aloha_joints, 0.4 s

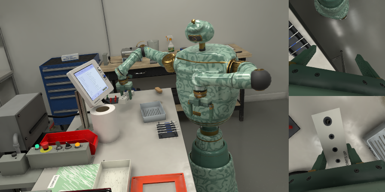R joints 66 110 -73 122 121 -97 20, 253 -518 88, -10 -3 -99, -39 92 1, 50. L joints 110 40 -100 136 -114 98 -116, 321 134 132, 0 0 -100, 0 100 0, 110. Torso joints 343. Base. Camera 1387 789 769, -66 -66 -37, -67 73 -11
[1.914, 0.705, -1.740, 2.367, -1.988, 1.719, -2.026, 1.00, 1.149, 1.919, -1.274, 2.124, 2.113, -1.685, 0.342, 0.45, 0.343, 0.000, 0.000, 0.000]

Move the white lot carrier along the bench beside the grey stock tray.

[1.915, 0.707, -1.740, 2.370, -1.989, 1.719, -2.025, 1.00, 1.114, 1.880, -1.434, 2.046, 1.940, -1.472, 0.248, 0.36, 0.343, 0.000, 0.000, 0.000]
